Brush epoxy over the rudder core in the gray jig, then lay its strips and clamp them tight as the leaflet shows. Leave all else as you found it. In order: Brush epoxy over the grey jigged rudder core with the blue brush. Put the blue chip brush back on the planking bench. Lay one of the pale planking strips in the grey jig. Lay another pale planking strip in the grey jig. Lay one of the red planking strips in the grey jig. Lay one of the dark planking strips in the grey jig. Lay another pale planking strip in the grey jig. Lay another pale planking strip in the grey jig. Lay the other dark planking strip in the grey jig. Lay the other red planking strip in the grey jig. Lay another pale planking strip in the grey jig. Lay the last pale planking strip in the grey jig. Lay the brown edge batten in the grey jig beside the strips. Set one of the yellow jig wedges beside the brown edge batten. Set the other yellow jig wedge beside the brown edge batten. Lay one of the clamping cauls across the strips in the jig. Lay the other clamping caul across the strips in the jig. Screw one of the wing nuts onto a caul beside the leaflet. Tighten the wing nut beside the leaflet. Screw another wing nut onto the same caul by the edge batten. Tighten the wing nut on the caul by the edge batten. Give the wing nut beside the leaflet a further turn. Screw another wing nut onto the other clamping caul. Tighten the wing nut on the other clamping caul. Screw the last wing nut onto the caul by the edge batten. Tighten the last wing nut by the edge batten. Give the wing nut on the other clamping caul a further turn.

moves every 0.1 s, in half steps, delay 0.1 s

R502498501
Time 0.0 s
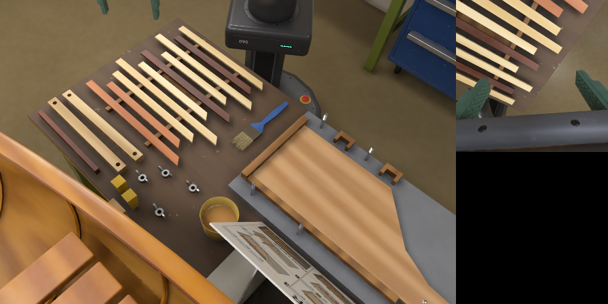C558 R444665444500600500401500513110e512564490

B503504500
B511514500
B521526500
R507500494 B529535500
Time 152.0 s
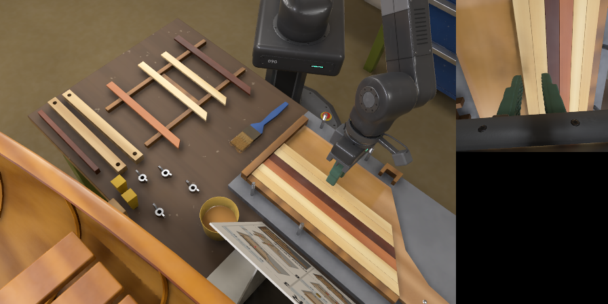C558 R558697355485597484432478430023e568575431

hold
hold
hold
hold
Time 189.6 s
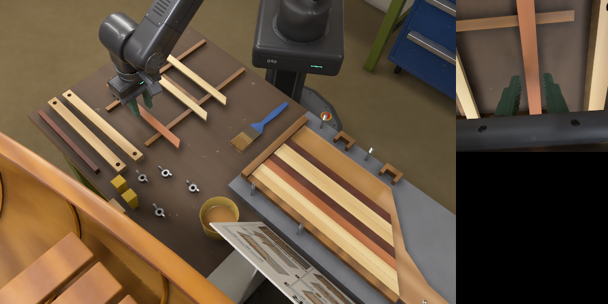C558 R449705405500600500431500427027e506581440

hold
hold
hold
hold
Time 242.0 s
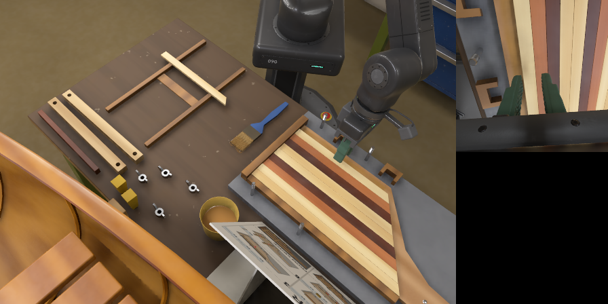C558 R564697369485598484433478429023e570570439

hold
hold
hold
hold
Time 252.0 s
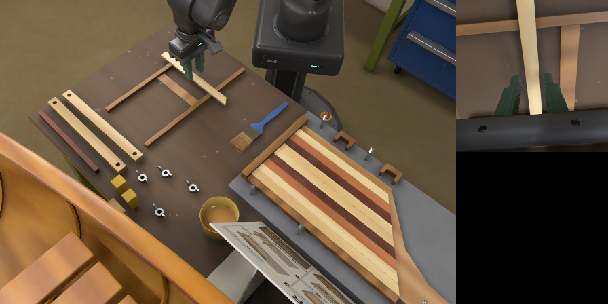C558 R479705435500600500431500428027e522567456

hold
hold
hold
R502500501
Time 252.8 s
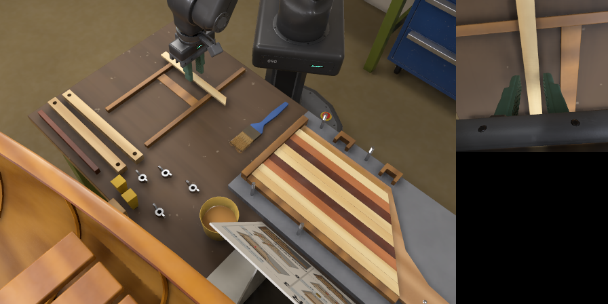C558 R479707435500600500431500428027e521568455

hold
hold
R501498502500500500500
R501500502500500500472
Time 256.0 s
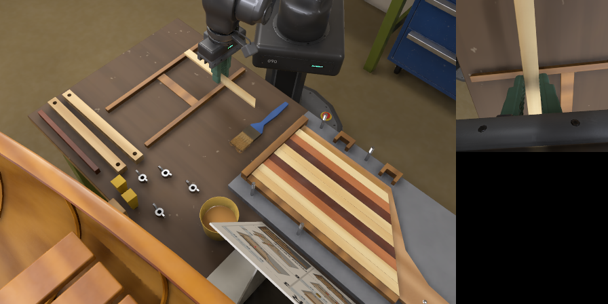C558 R501695420496600497431495428017e542561461

R592500437493500504500
R592500437493500504500
R593500439493498504500
R592500437495498504500
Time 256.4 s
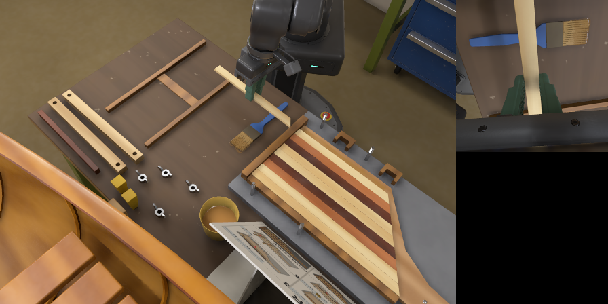C558 R521694406492599493431489428017e551561458

R592500437494500502500
R592502435492500502500
R592502435493500504500
R592500437495500504500
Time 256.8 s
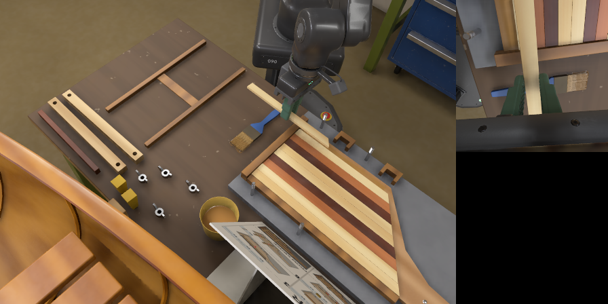C558 R541694392488599488432483428017e559563452

R592500437495500504500
R590502437495500504500
R582510444495500504500
R570518451
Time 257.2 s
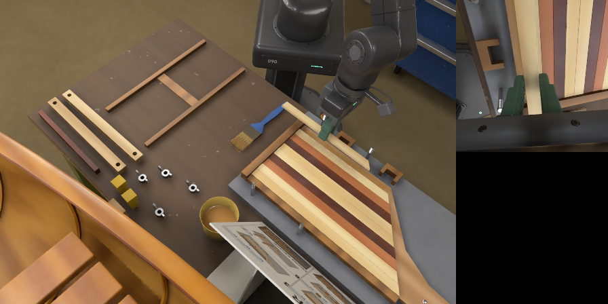C558 R561695378485598485433479429017e569567445

R549522468
R526520482
R509512493
hold
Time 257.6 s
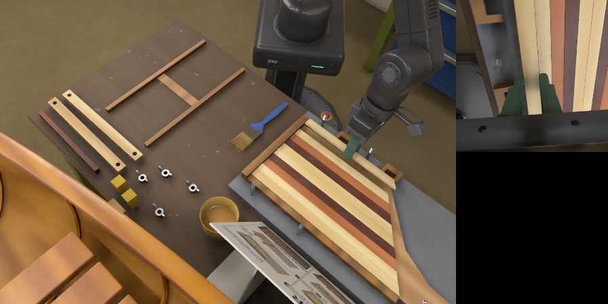C558 R570699372484597484433478430017e573571439

hold
hold
hold
hold
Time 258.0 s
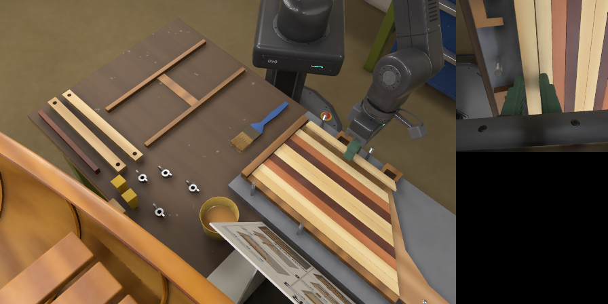C558 R570699372485597484433478430017e573571439

R497498503
hold
hold
hold
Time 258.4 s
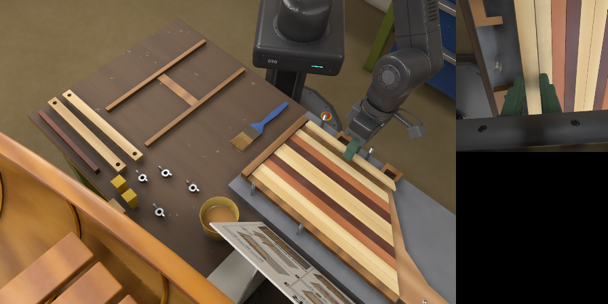C558 R570699372485597484433478430017e573571439

hold
hold
hold
hold
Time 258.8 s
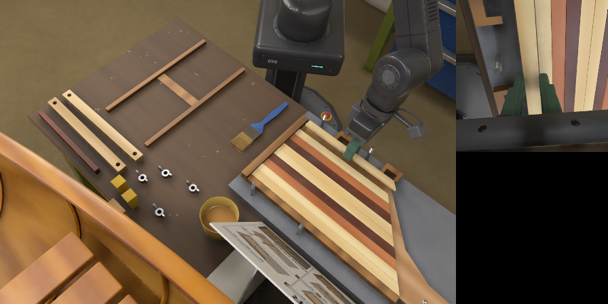C558 R570699372485597484433478430017e573571439

hold
hold
hold
hold
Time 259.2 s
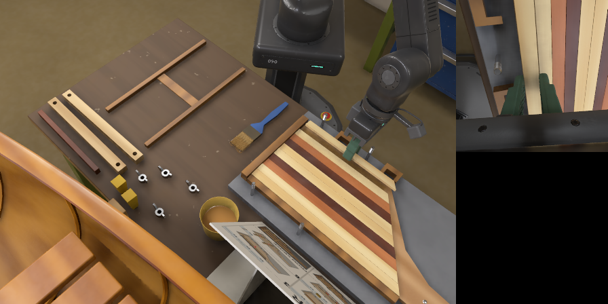C558 R570699372485597484433478430017e573571439

hold
hold
hold
hold
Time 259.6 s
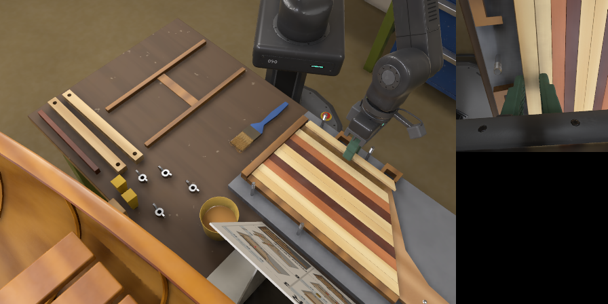C558 R570699372485597484433478430017e573571439

hold
hold
hold
hold
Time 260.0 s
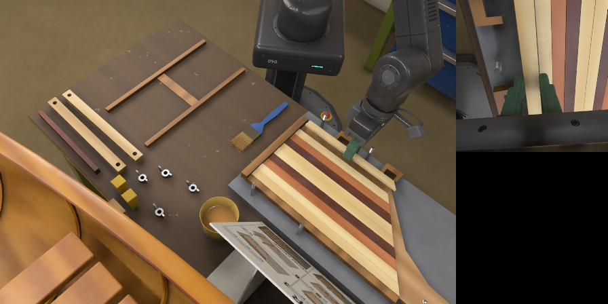C558 R570699372485597484433478430017e573571439

hold
hold
hold
hold
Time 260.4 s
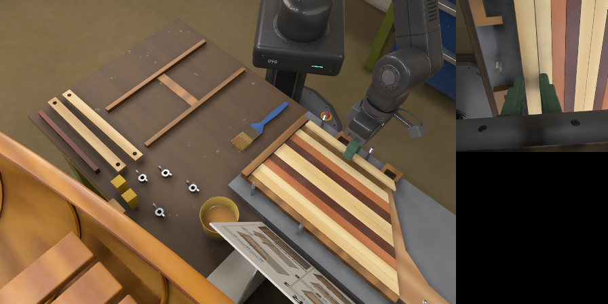C558 R570699372485597484433478430017e573571439

hold
hold
hold
hold
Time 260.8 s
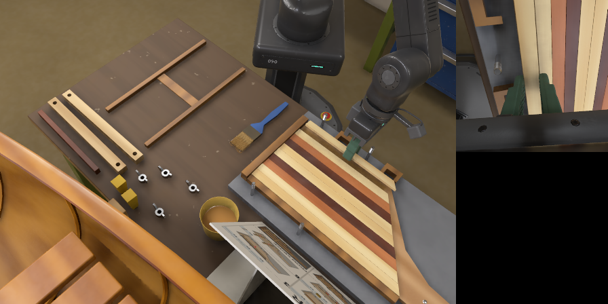C558 R570699372485597484433478430017e573571439

hold
hold
hold
hold
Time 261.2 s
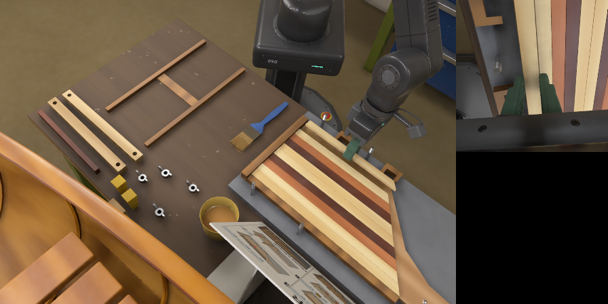C558 R570699372485597484433478430017e573571439

hold
hold
hold
hold
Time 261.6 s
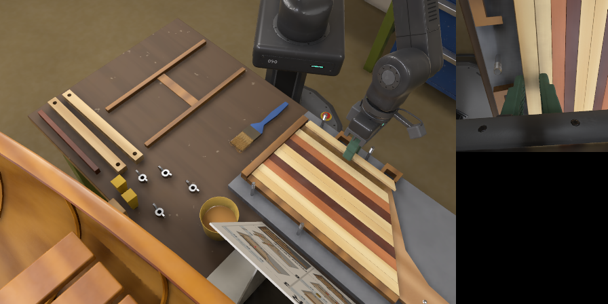C558 R570699372485597484433478430017e573571439

hold
hold
hold
hold
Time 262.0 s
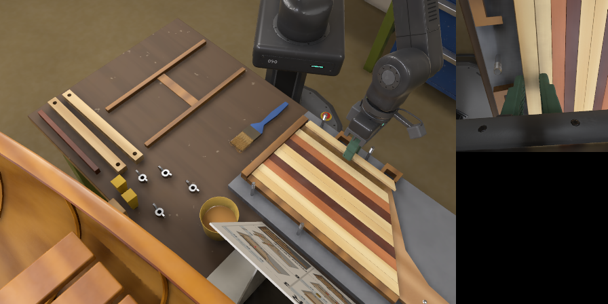C558 R570699372485597484433478430017e573571439

hold
hold
hold
hold
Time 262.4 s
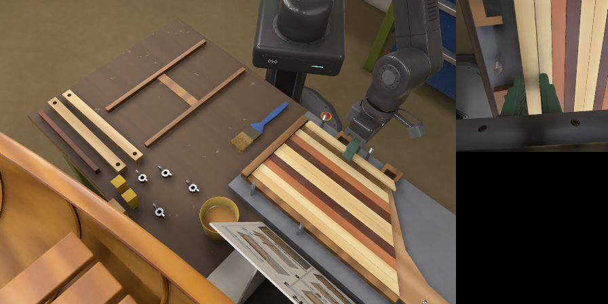C558 R570699372485597484433478430017e573571439

hold
hold
hold
hold
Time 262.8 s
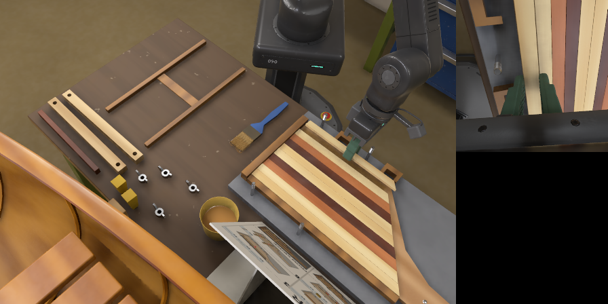C558 R570699372485597484433478430017e573571439

hold
hold
hold
hold
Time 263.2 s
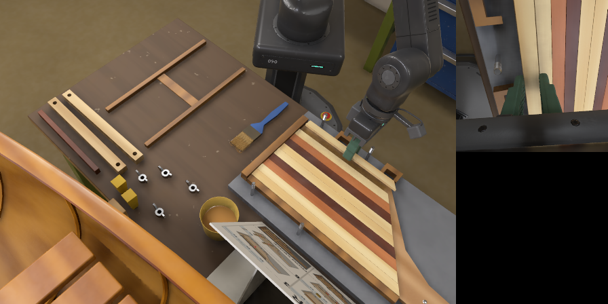C558 R570699372485597484433478430017e573571439

hold
hold
hold
hold
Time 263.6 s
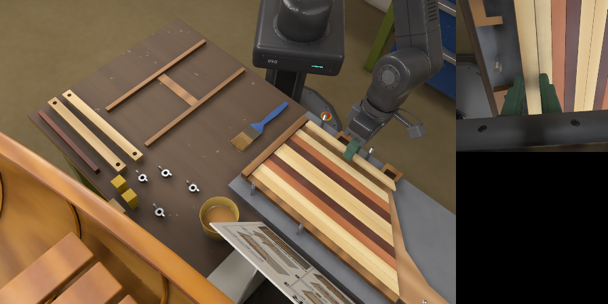C558 R570699372485597484433478430017e573571439

hold
hold
hold
hold
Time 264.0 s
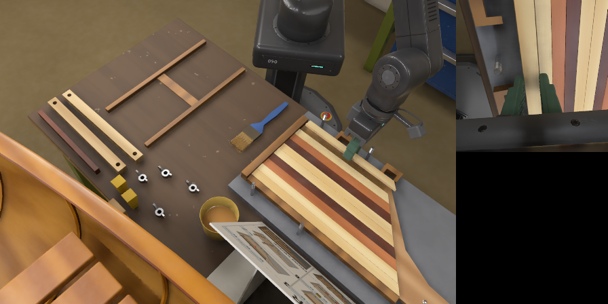C558 R570699372485597484433478430017e573571439

hold
R499500502
R495510504
R491520507
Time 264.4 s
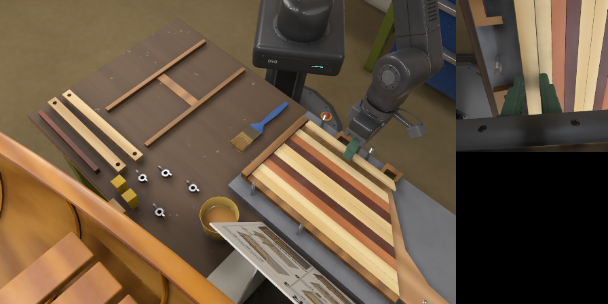C558 R570700372485597484433478430017e573571439

R491518507
R491508505500498500515
R495502504500500500506
hold
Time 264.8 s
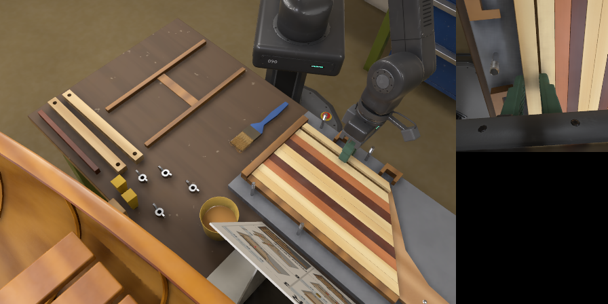C558 R568703373485597484433478429018e573572437

hold
hold
hold
hold
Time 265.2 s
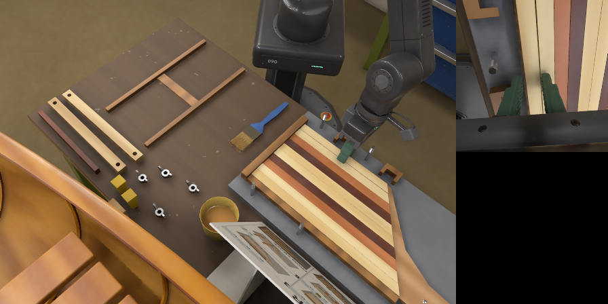C558 R568703373484597484433478429023e573572437

hold
hold
R496498499
R493498498
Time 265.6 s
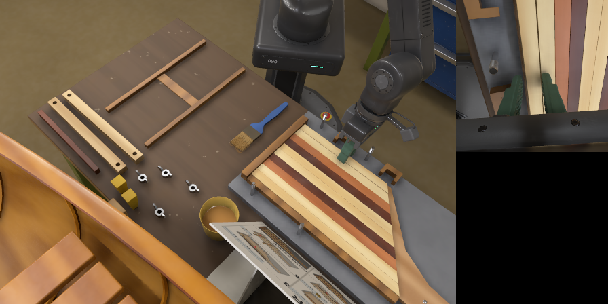C558 R568703373484597484433478429023e573572437

R493498496
hold
R501500502
R504496507
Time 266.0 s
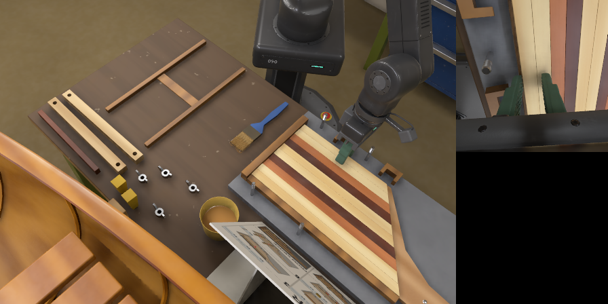C558 R567703372485598484433478429024e573572437

R501482510
R493468512
R491470511
R492476508
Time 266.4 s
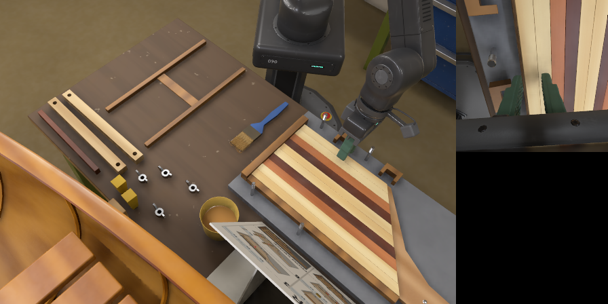C558 R567699374485597484433478430023e571569441

R495488505
hold
hold
hold
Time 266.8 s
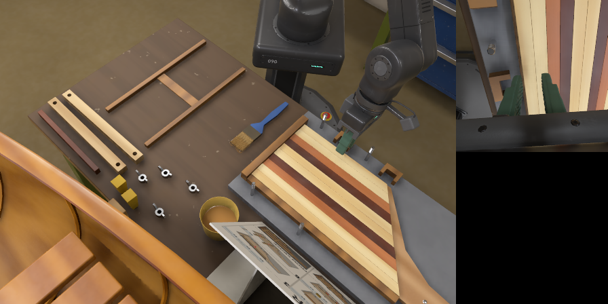C558 R566697374485597484433478429023e571569443

hold
hold
hold
hold
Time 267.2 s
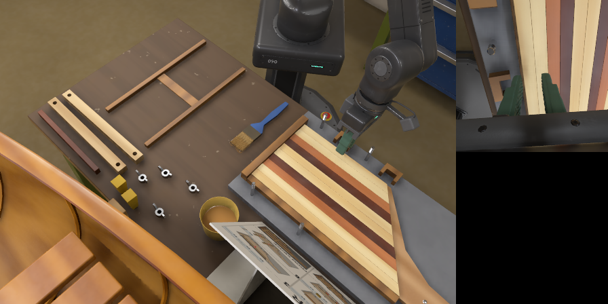C558 R566697374484597484433478429023e571569442

hold
hold
hold
hold
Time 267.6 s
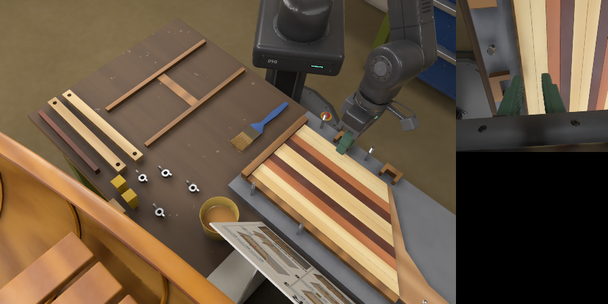C558 R566697374484597484433478429023e571569442

hold
hold
hold
hold
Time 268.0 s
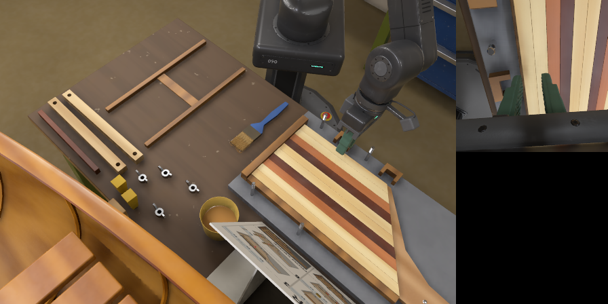C558 R566697374484597484433478429023e571569442

hold
hold
hold
hold
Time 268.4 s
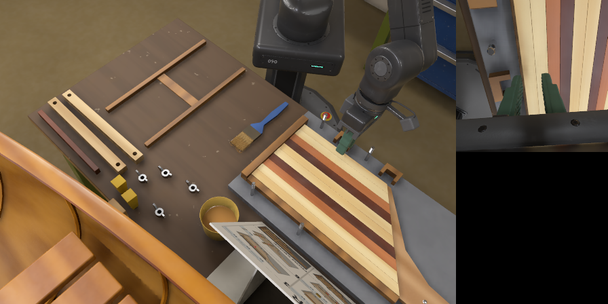C558 R566697374484597484433478429023e571569442

hold
hold
hold
hold
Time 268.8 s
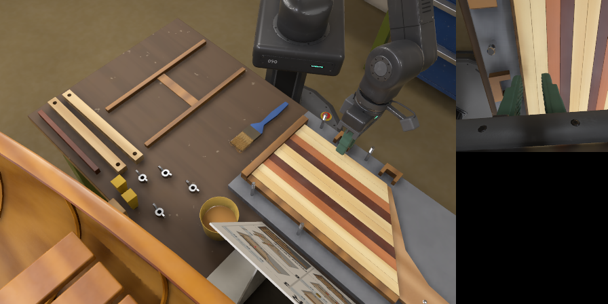C558 R566697374484597484433478429023e571569442

hold
hold
hold
hold
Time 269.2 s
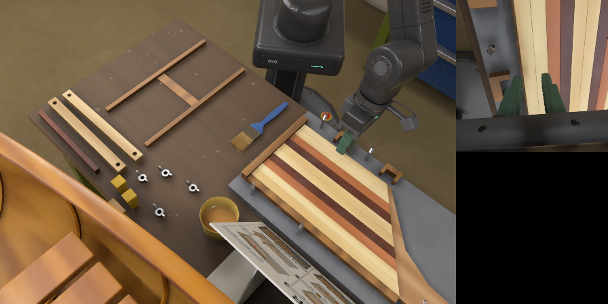C558 R566697374484597484433478429023e571569442

hold
hold
hold
hold
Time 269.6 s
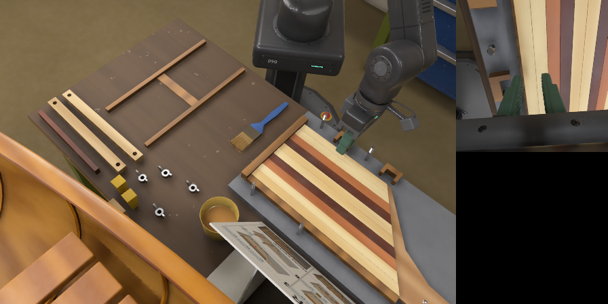C558 R566697374484597484433478429023e571569442

hold
hold
hold
hold
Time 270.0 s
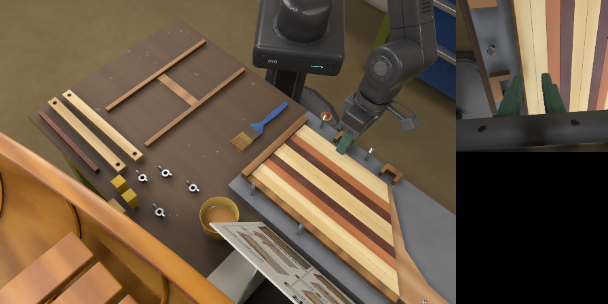C558 R566697374484597484433478429023e571569442

hold
hold
hold
hold
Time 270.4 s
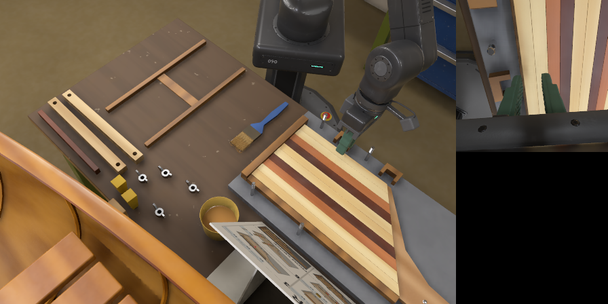C558 R566697374484597484433478429023e571569442

hold
hold
hold
hold
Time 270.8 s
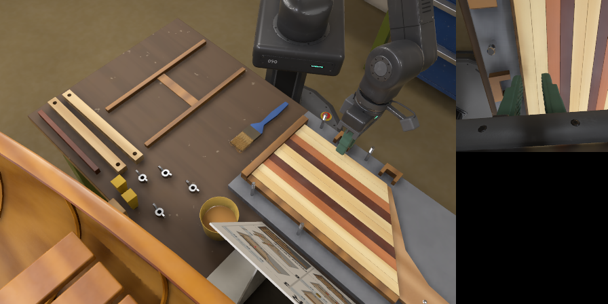C558 R566697374484597484433478429023e571569442

hold
hold
hold
hold
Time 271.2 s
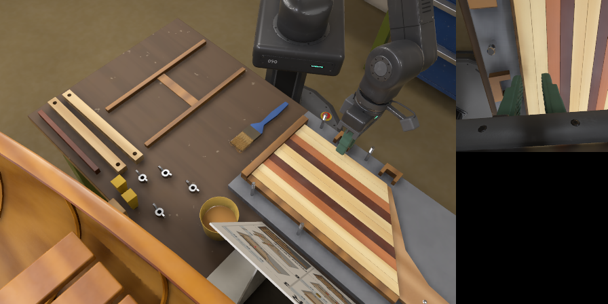C558 R566697374484597484433478429023e571569442

hold
hold
hold
hold
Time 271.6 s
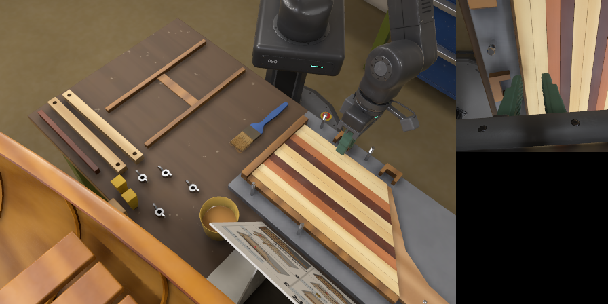C558 R566697374484597484433478429023e571569442

hold
hold
hold
hold
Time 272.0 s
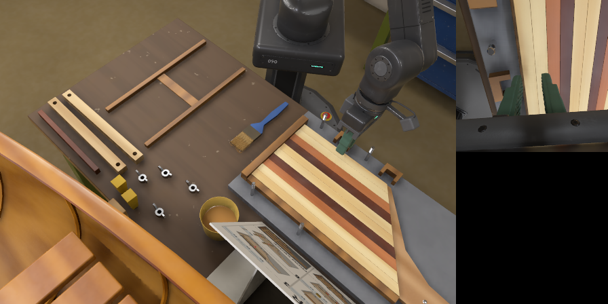C558 R566697374484597484433478429023e571569442

hold
hold
hold
hold
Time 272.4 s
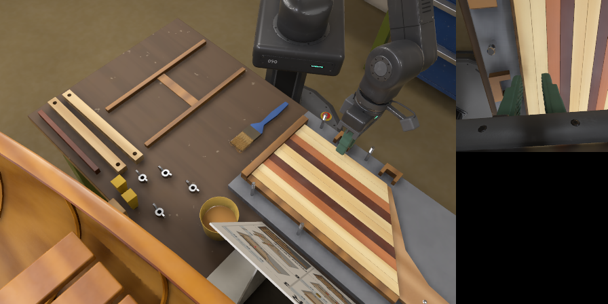C558 R566697374484597484433478429023e571569442

hold
hold
hold
hold
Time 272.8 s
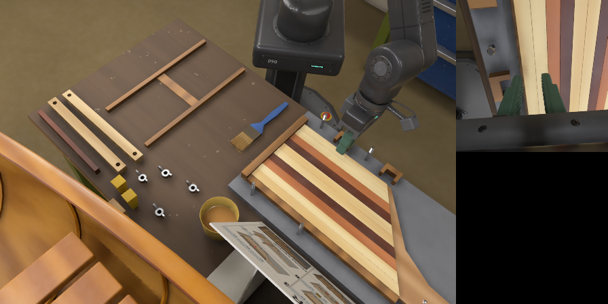C558 R566697374484597484433478429023e571569442

hold
hold
hold
hold
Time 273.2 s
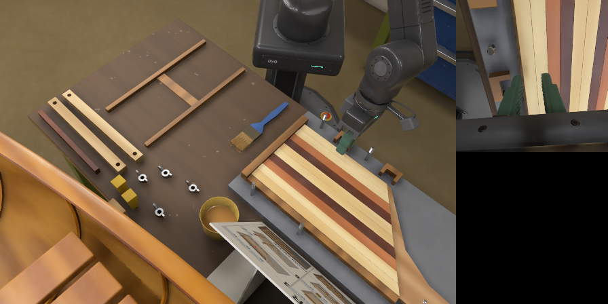C558 R566697374484597484433478429023e571569442

hold
hold
hold
hold
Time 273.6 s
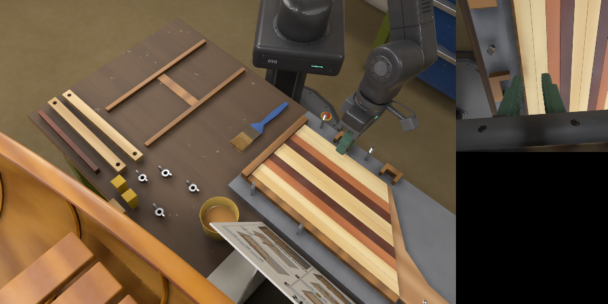C558 R566697374484597484433478429023e571569442

hold
hold
hold
hold
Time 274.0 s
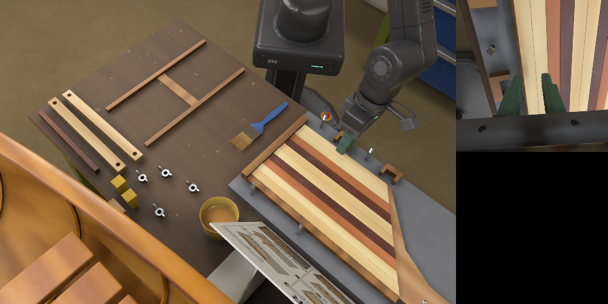C558 R566697374484597484433478429023e571569442

hold
hold
hold
hold
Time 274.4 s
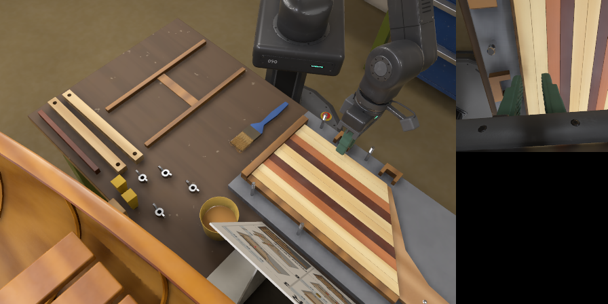C558 R566697374484597484433478429023e571569442

hold
hold
hold
hold
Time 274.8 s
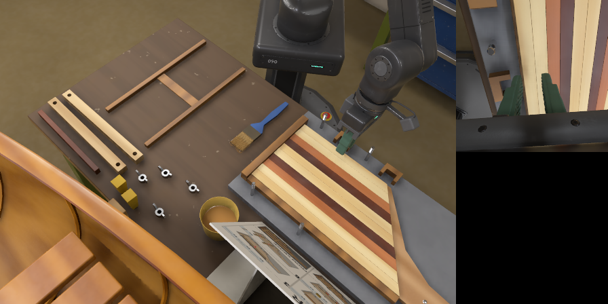C558 R566697374484597484433478429023e571569442

hold
hold
hold
hold
